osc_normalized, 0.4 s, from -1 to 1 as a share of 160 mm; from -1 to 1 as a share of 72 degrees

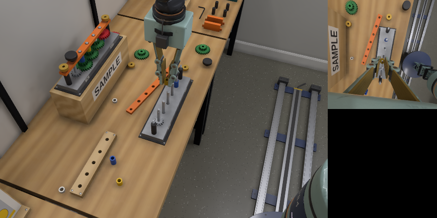R 623 -230 144, 1 2 -100, -100 0 -1, 16. Camera 379 448 878, 22 -58 -78, -94 -35 0

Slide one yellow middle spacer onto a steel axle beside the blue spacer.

[-0.037, -0.194, -0.140, 0.000, 0.000, 0.000, 1.00]
